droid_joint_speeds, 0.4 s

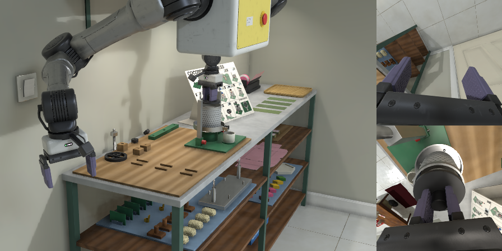R joints 27 89 -75 114 64 -48 -41, 273 -497 208, 0 0 -100, 97 -24 0, 25. L joints 65 3 119 121 121 83 15, 168 516 228, -3 -9 -100, 53 84 -9, 94. Torso joints 631. Base. Camera -572 1347 668, 44 -85 -28, -89 -46 2

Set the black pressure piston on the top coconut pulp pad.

[-0.04, -0.10, -0.02, -0.11, -0.06, 0.02, 0.04, 0.84, 0.00, 0.00, 0.00, 0.00, 0.00, 0.00, 0.00, 0.00, 0.000, 0.000, 0.000, 0.000]
